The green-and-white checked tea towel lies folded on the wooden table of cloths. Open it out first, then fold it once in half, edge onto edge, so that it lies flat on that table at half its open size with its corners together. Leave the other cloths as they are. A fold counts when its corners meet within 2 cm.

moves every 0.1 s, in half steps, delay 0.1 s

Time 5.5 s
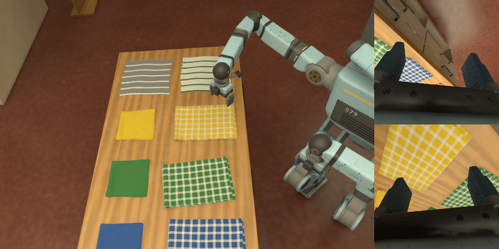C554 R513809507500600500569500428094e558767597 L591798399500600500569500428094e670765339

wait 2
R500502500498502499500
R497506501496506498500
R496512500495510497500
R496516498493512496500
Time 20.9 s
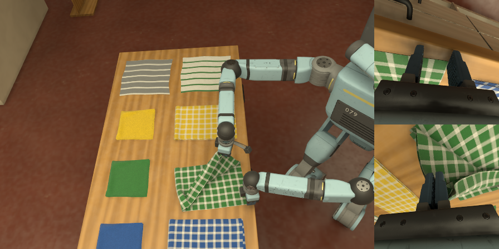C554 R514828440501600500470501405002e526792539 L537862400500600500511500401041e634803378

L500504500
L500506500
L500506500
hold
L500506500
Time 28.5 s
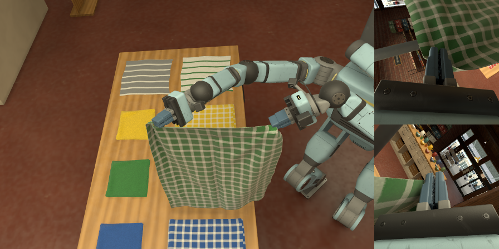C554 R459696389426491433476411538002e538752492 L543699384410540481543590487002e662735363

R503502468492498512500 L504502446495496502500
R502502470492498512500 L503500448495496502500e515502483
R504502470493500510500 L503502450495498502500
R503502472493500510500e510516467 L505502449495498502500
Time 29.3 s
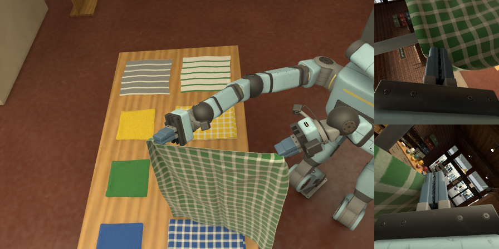C554 R460697375431473433489413547002e542758479 L543700361410537475541589483002e666739355

L504498493
R498498504
hold
hold
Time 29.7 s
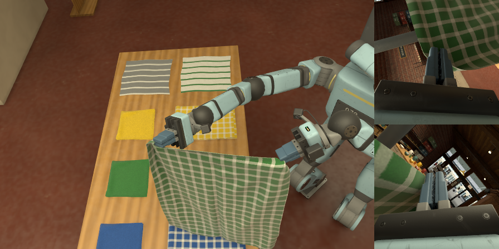C554 R461697373432471433490413548002e543759476 L544701359410536474541589482002e667739355

hold
hold
hold
hold
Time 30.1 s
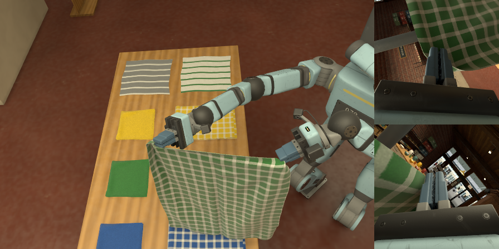C554 R461698373432471433490413548002e543759476 L544701358410536474541589482002e667739355

hold
hold
hold
hold
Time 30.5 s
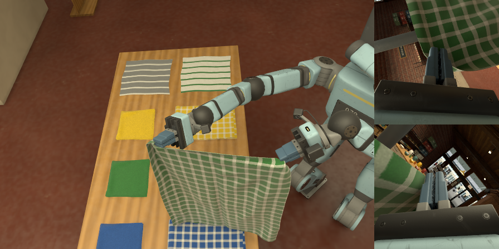C554 R461698373432471433490413548002e543759476 L544701358410536474541589482002e667739355

hold
hold
hold
hold
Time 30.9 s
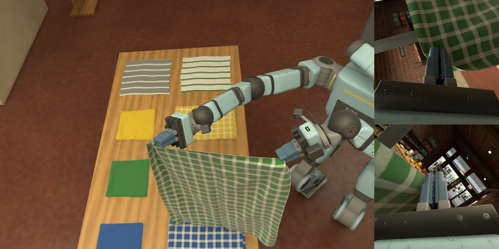C554 R461698373432471433490413548002e543759476 L544701358410536474541589482002e667739355

hold
hold
hold
hold
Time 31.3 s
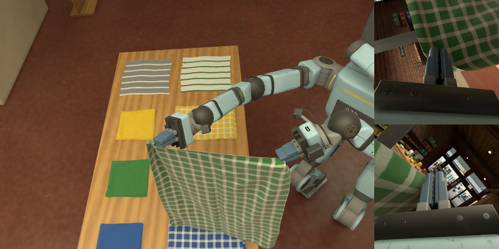C554 R461698373432471433490413548002e543759476 L544701358410536474541589482002e667739355

hold
hold
hold
hold
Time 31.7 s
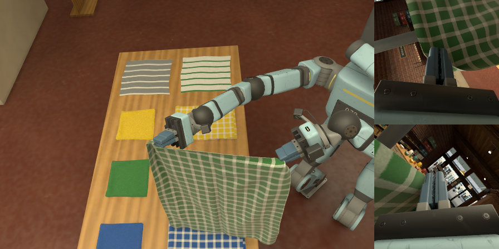C554 R461698373432471433490413548002e543759476 L544701358410536474541589482002e667739355

hold
hold
hold
hold
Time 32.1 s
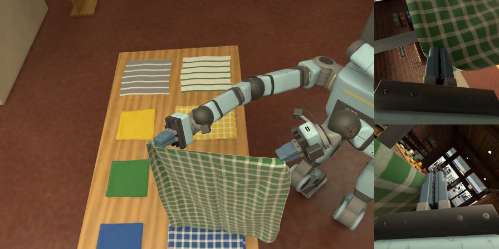C554 R461698373432471433490413548002e543759476 L544701358410536474541589482002e667739355

hold
hold
hold
hold
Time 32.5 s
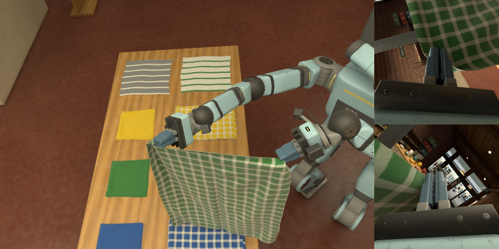C554 R461698373432471433490413548002e543759476 L544701358410536474541589482002e667739355

hold
hold
hold
hold
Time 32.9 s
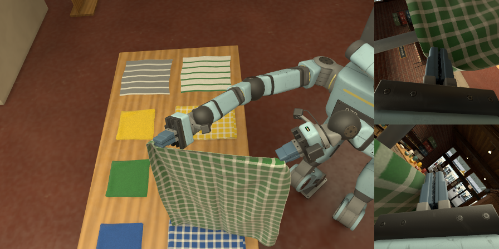C554 R461698373432471433490413548002e543759476 L544701358410536474541589482002e667739355

hold
hold
hold
hold
